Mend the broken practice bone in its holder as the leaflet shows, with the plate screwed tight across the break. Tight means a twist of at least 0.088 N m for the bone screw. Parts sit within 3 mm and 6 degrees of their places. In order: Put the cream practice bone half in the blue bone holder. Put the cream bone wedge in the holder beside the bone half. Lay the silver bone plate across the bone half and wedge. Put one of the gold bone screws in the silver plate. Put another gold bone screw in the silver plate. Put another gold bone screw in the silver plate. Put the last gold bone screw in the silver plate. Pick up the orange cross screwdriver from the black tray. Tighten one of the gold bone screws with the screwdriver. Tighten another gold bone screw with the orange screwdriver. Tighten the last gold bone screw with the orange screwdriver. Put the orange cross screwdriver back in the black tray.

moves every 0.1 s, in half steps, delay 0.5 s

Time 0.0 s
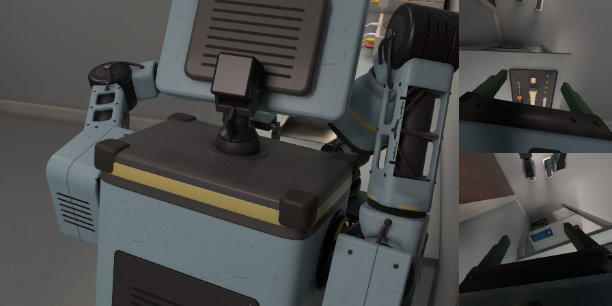C534 R552716494500600501411499545110e571593464 L511708569500600499410500545110e434661564

hold
L505500507499496496500
L511498517495490491500
L519498527489484483500
L527498537486478473500
L532498550479470467500
L538498560473466459500
L539500569471462451500
L536500578468456446500
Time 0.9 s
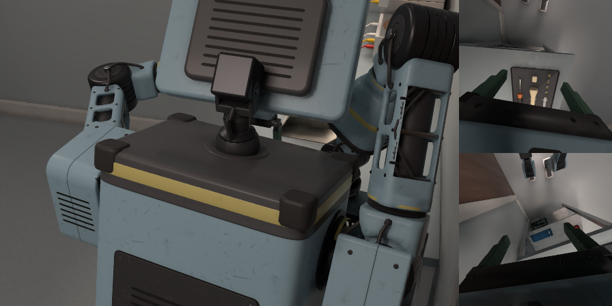C534 R552716494500600501411499545110e571593464 L513708572507600496408509538110e434662564

L532498584467454442500
L524496591468452439500
L514492598470450439500
L503488602471448441500
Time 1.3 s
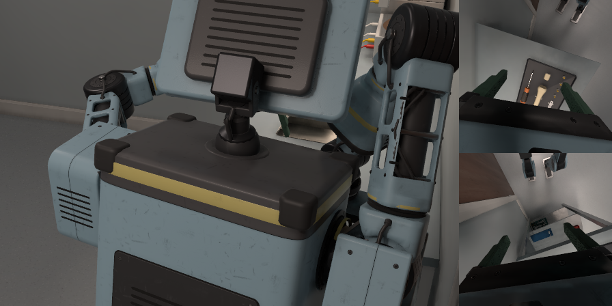C534 R552716494500600501411499545110e571593464 L521707585540590483410542509110e430670563

L491488606471446441500
L481486608471446441500
L471484610471444441500
L465484604470446443500
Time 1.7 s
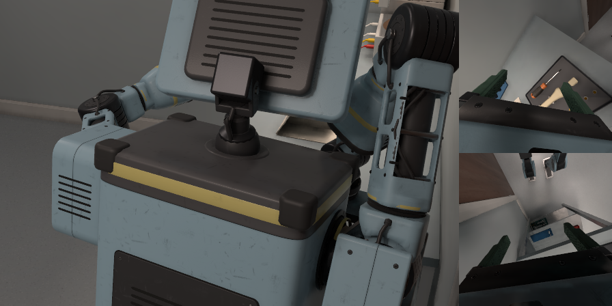C534 R552716494500600501411499545110e571593464 L526706605580558487441573466110e426682560

L454486599467448442500
L450486592466452440500
L442488584464454439500
L438492577463458437500
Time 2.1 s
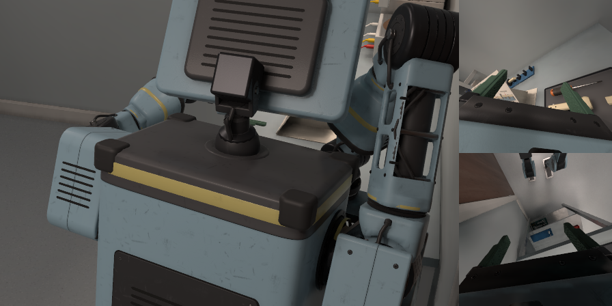C534 R552716494500600501411499545110e571593464 L522703629597518516496576436110e426695556

L432496569462460435500
L429500560463464433500
L422502553465466430500
L422504547469470430500
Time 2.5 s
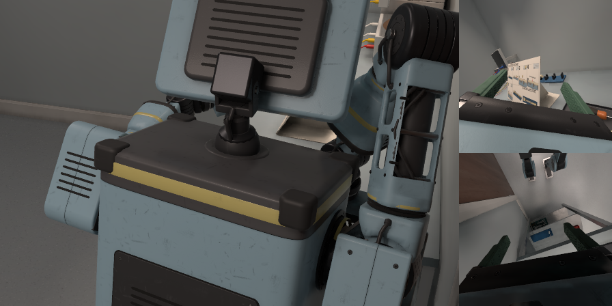C534 R552716494500600501411499545110e571593464 L510700650585485550551547428110e432707551

L419506540471472430500
L416506532474472426500
L412506527478474425500
L414506520482476425500
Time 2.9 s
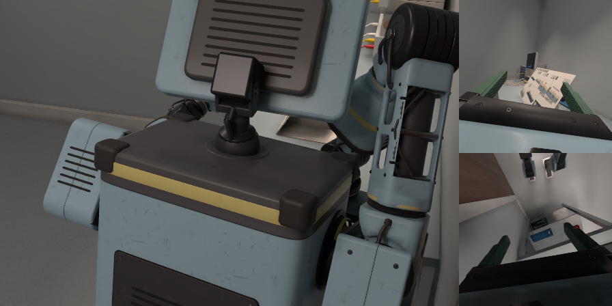C534 R552716494500600501411499545110e571593464 L494700663555467577580493440110e443715547

L411506515485476422500
L412508510488476423500e551484500
L414508505492474424500e550478502
L414508499496474422500e553470505
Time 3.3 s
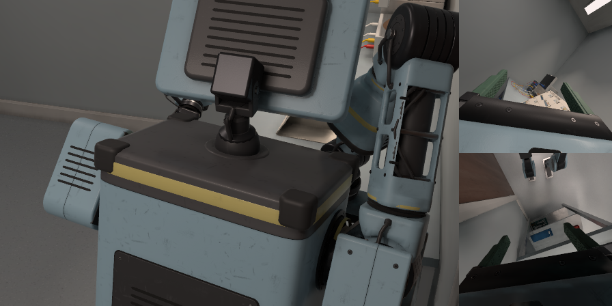C534 R552716494500600501411499545110e571593464 L475702671518464591571441462110e454717544

L415512492498474423500e553464505
L419510484501472425500e552456508
L423516478505468423500e551450510
L427518472507466424500
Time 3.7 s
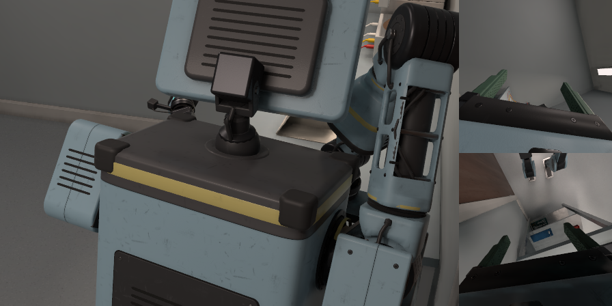C534 R552716494500600501411499545110e571593464 L456705673483472595531407479110e465714544

L430520463509464424500
L433518455510460425500
L441522448508456426500
L447524439508454426500
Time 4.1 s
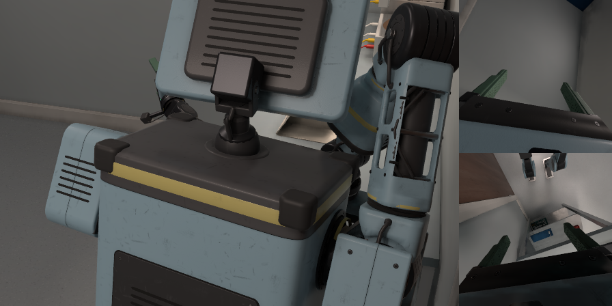C534 R552716494500600501411499545110e571593464 L438708670453490588479405478110e475706546

L456524429506450427500
L467524420504448428500
L482524413502446426500
L500526406497446426500
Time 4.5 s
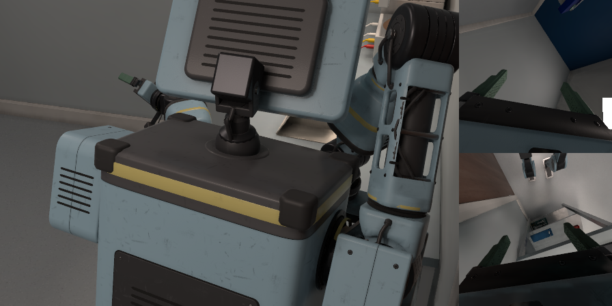C534 R552716494500600501411499545110e571593464 L424714661432518571440431460110e484691549

L520524402494450427500
L539520400492452430500e493398494
L556514395489456431500e492402486
L569510394486462437500
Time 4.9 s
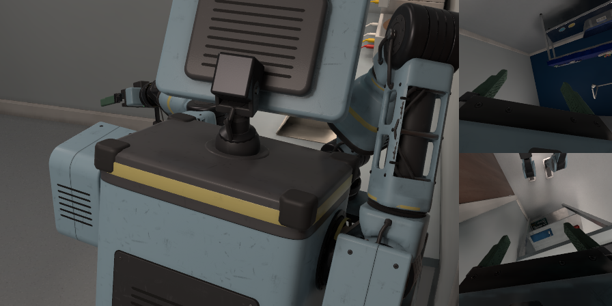C534 R552716494500600501411499545110e571593464 L417720644430555546433472432110e488669551

L571504396487466443500
L568504399486470452500
L557500409485476461500
L545500423487482471500
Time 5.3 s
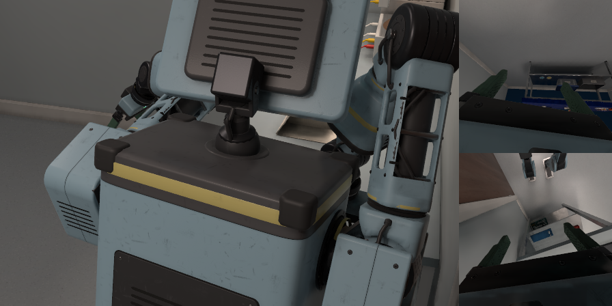C534 R552716494500600501411499545110e571593464 L426724622457588521453499412110e488646550

L534500438488486481500
L523500453491492488500
L512500470495496493500
L503500486497498497500
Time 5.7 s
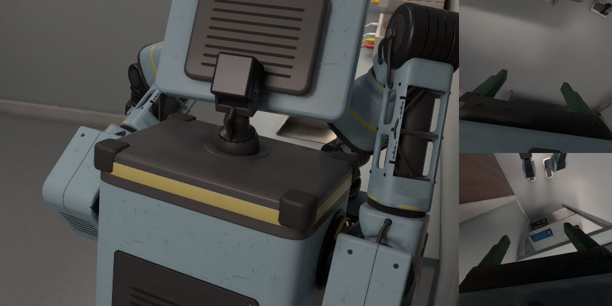C534 R552716494500600501411499545110e571593464 L441725601489599507474504403110e486630544

hold
L498500501
hold
hold
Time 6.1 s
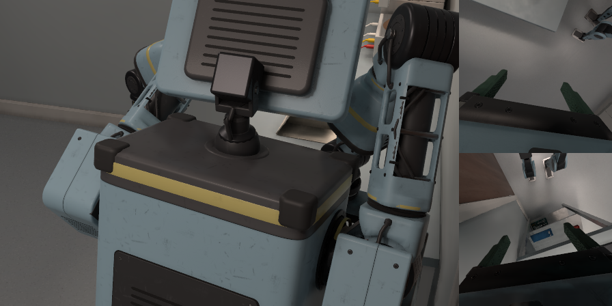C534 R552716494500600501411499545110e571593464 L447725591500600501481501402110e487625541

B499502498
B499504496
B498506494
B497507492
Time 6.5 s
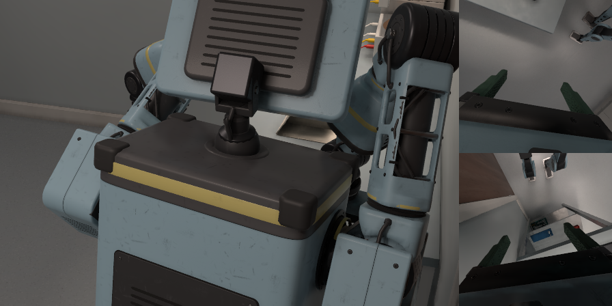C534 R552716494500600501411499545110e571592464 L447725590500600500482500402110e487625541

B496509489
B496511487
B496513486
B495514484
B494516482
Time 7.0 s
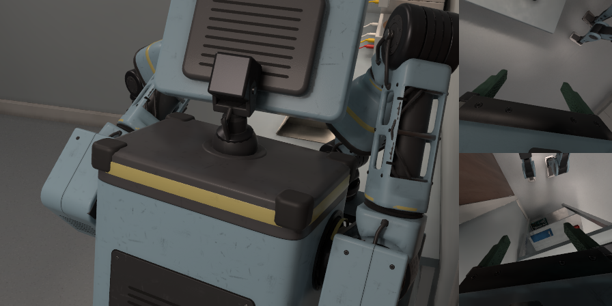C534 R551716493500600501412499547110e569592463 L447725591500600500480500402110e486625542

B493517480
B493519479
B493521477
B492522475
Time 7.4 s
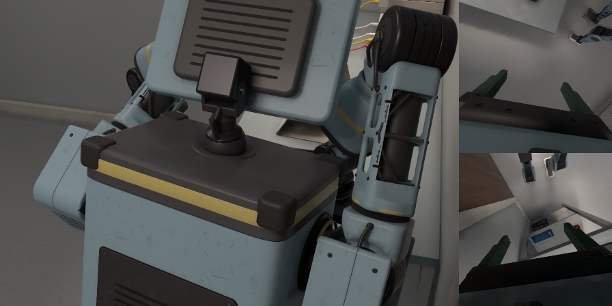C534 R547716492500600501414499550110e564592461 L448725594500600500476500403110e485625543

B491524473
B491526471
B491527470
B490528468
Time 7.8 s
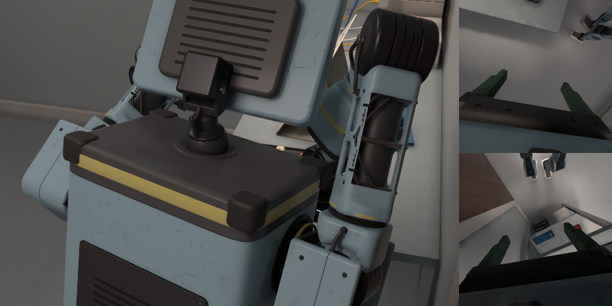C534 R542716489500600501417499556110e556592458 L449725598500600500470500405110e482625544

B489529467
B489530466
B489532465
B489533463
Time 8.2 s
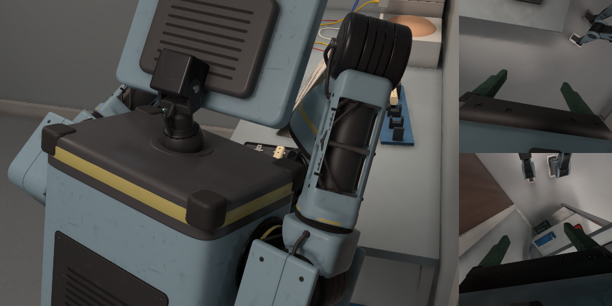C534 R534716487500600501422499563110e545592454 L451725603500600500462500408110e479625547

B489534462
B488535460
B487536460
B487537459
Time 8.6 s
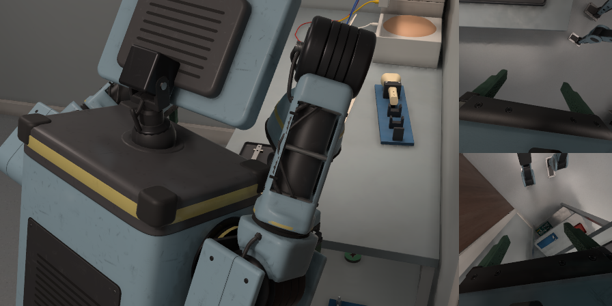C534 R524716485500600501429499570110e532592451 L453725609500600500453500412110e476625550

B487537458
B487538457
B487539457
B487539456
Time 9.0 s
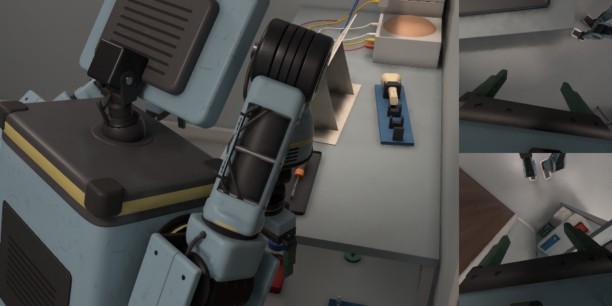C534 R513716484500600501438499578110e516592449 L458725616500600500442500418110e473625555

B487539456
B486540455
B486540455
B486540455
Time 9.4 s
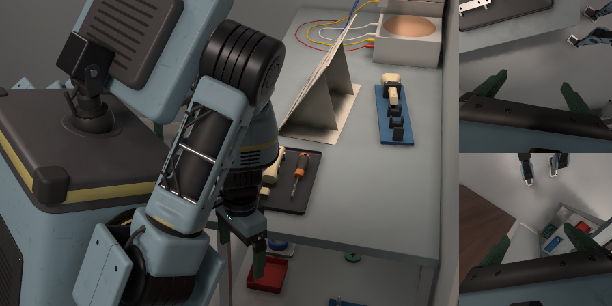C534 R500716484500600501449499586110e499592450 L463725622500600500432500427110e470625560

B487541455
B487541455
B486540455
B486540454
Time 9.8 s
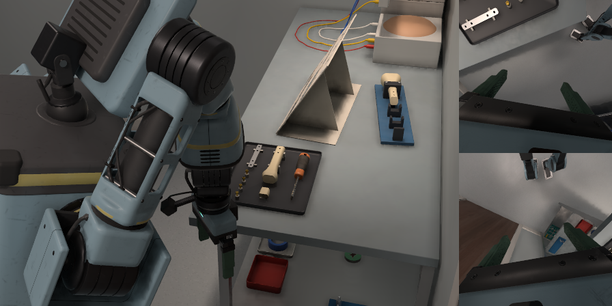C534 R487716487500600501461499592110e481592452 L469725628500600500423500437110e468625566

B486540455
B486540455
B487539456
B487539457
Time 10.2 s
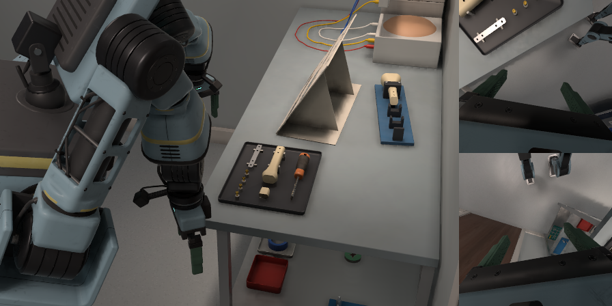C534 R474716491500600501474499597110e463592458 L476725634500600500414500448110e466625572

B487539457
B487538458
B487537458
B488536459
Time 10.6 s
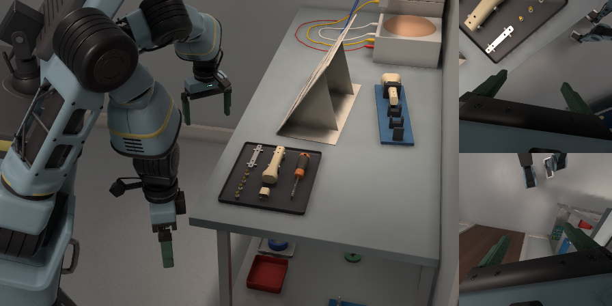C534 R462716497501600501488499599110e447592465 L484725638500600500408500461110e466625578

B488535460
B488534462
B488534463
B489533464
